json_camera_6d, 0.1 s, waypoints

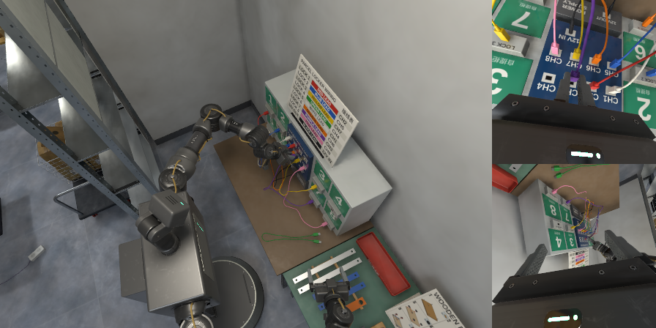R 303 411 1170, 2 -43 90, -99 8 6, 110. L 223 -41 1521, 69 9 72, -42 -76 49, 15. Base. Camera 1643, -10 -49 -86
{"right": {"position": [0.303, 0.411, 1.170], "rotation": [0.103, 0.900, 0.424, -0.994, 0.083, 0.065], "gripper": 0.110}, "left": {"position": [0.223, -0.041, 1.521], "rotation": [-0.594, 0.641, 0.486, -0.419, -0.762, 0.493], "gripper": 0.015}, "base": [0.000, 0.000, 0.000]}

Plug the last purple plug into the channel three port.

{"right": {"position": [0.303, 0.411, 1.170], "rotation": [0.103, 0.900, 0.424, -0.994, 0.083, 0.065], "gripper": 0.110}, "left": {"position": [0.231, -0.044, 1.522], "rotation": [-0.592, 0.642, 0.486, -0.419, -0.761, 0.495], "gripper": 0.000}, "base": [0.000, 0.000, 0.000]}
